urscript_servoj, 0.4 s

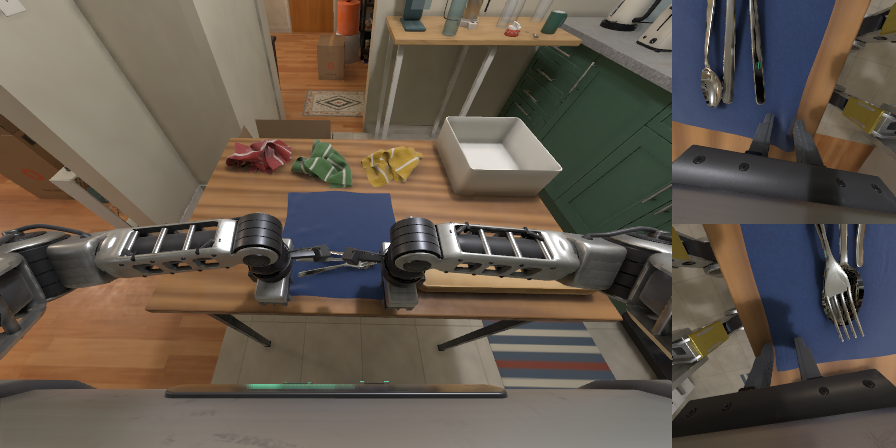R joints 49 39 -84 128 51 -93 -3, 275 -109 863, 3 -1 -100, 100 -1 3, 30. L joints 49 39 -83 126 51 -92 -6, 283 108 863, 3 0 -100, -100 1 -3, 28. Torso joints 475. Base. Head 0 54. Camera 112 0 1339, 58 0 -81, 0 -100 0
servoj([0.8492, 0.6791, -1.4665, 2.2300, 0.8872, -1.6278, -0.0537]) # right
rq_move(186) # right
servoj([0.8511, 0.6772, -1.4521, 2.2055, 0.8961, -1.6138, -0.1080]) # left
rq_move(190) # left
set_torso([0.475])
set_base([0.000, 0.000, 0.0000])
set_head([0.0003, 0.9479])

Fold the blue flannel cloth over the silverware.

servoj([0.8483, 0.6784, -1.4679, 2.2237, 0.8851, -1.6238, -0.0574]) # right
rq_move(197) # right
servoj([0.8489, 0.6771, -1.4547, 2.2027, 0.8914, -1.6101, -0.1090]) # left
rq_move(199) # left
